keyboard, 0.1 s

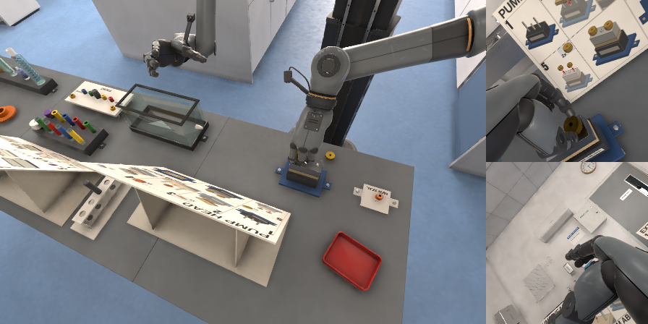R -183 343 515, 59 -16 -79, -77 -42 -48, 96, tips 17 -13 122, 29 106 123, 6 107 125, -18 107 121. L 100 526 344, 0 100 1, 38 -1 93, 8, tips 13 -29 123, 25 -64 125, 6 -44 70, -13 -40 62. Base. Camera 1420, -7 85 53, 100 8 0

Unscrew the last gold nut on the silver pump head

L> q12 x8 middle 0 0 -2 ring 0 0 -1
